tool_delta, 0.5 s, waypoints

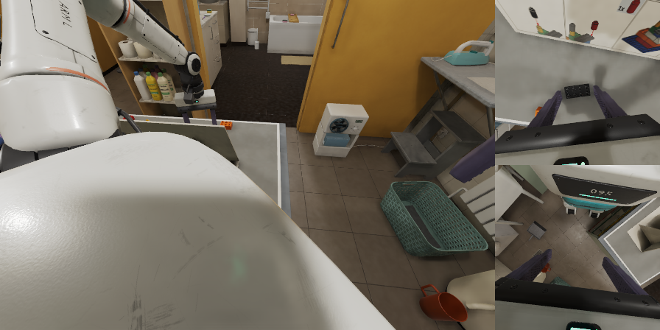R 208 99 32, 0 100 0, -58 0 82, 128. L -173 456 564, 0 100 0, -98 0 -22, 80. Base. Head 54 49. Camera 491, 0 75 66, 100 0 0

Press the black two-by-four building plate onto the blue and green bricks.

R500500500 L500500511500500500460 B500500500 E499500
